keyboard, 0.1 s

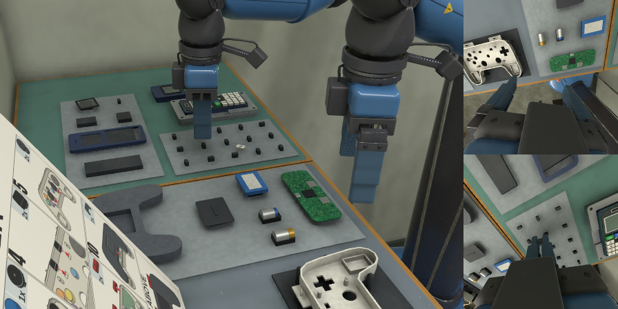R -44 405 756, 0 100 0, -4 0 100, 9. L 158 338 532, 0 100 0, 8 0 100, 94. Camera 448, 1 51 86, 100 -1 0

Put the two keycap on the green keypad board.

R> d1 r1 w7 e4 x1
